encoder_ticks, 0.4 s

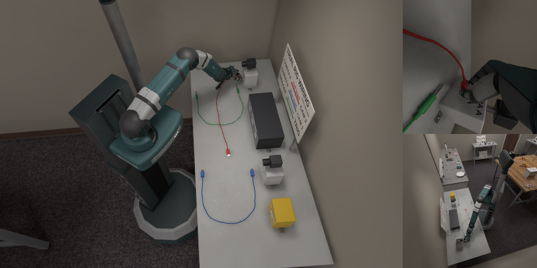R joints -85 70 76 -24 -62, 151 739 919, 58 48 -66, -63 77 0, 3, tips 22 35 124, 15 61 126, 7 45 63. Torso joints 778. Base. Camera 615 -296 2024, -34 43 -84, 84 54 -6
1084,2845,2912,1774,1346,3,22,35,124,15,61,126,7,45,63,778,0,0,2048

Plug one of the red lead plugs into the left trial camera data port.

1083,2845,2909,1782,1324,0,21,54,116,20,37,117,6,44,63,778,0,0,2048
